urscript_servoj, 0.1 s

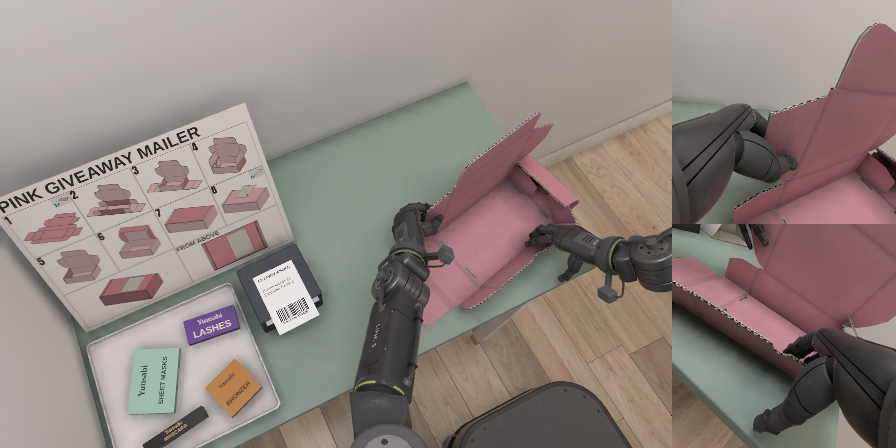R joints 64 34 -107 116 10 -63 100, 438 -17 811, 7 19 -98, 97 20 11, 74, tips 13 -3 104, 18 84 105, 3 84 105, -11 77 102, -24 84 88. L joints 64 55 -95 90 40 4 99, 583 156 891, 11 -84 -54, -99 -9 -7, 0, tips 13 -33 104, 18 -43 105, 5 -42 105, -10 -41 101, -24 -40 92. Torso joints 733. Base. Camera 296 489 1738, 38 -17 -91, -43 -90 0
servoj([1.1257, 0.5895, -1.8595, 2.0285, 0.1686, -1.0982, 1.7492]) # right
rq_move(20) # right
set_thumb([0.013, -0.003, 0.104]) # right
set_index([0.018, 0.084, 0.105]) # right
set_middle([0.003, 0.084, 0.105]) # right
set_ring([-0.011, 0.077, 0.102]) # right
set_little([-0.024, 0.084, 0.088]) # right
servoj([1.1235, 0.9593, -1.6638, 1.5757, 0.6990, 0.0628, 1.7196]) # left
rq_move(255) # left
set_thumb([0.013, -0.033, 0.104]) # left
set_index([0.018, -0.043, 0.105]) # left
set_middle([0.005, -0.042, 0.105]) # left
set_ring([-0.010, -0.041, 0.101]) # left
set_little([-0.024, -0.040, 0.092]) # left
set_torso([0.733])
set_base([0.000, 0.000, 0.0000])

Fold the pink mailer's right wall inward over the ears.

servoj([1.0957, 0.5481, -1.8576, 2.0520, 0.1424, -1.1972, 1.8004]) # right
set_little([-0.024, 0.085, 0.088]) # right
servoj([1.1196, 0.9567, -1.6651, 1.5705, 0.6989, 0.0647, 1.7194]) # left
set_thumb([0.013, -0.070, 0.080]) # left
set_index([0.015, -0.019, 0.091]) # left
set_middle([0.004, -0.031, 0.099]) # left
set_ring([-0.010, -0.038, 0.100]) # left
set_little([-0.023, -0.040, 0.092]) # left
